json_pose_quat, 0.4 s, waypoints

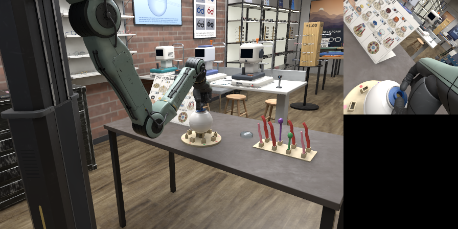R 402 476 964, 5 -2 -100, 31 95 0, 8, tips 23 36 129, 24 73 131, 8 54 76, -14 51 68. Base. Camera 352 -760 1314, -8 95 -29, 100 7 -4
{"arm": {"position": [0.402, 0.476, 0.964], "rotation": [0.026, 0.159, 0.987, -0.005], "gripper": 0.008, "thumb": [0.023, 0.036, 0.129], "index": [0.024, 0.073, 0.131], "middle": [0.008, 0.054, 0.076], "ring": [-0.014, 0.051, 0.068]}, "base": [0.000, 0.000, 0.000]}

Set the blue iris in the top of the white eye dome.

{"arm": {"position": [0.402, 0.476, 0.957], "gripper": 0.000, "thumb": [0.023, 0.041, 0.127], "index": [0.025, 0.069, 0.129]}}
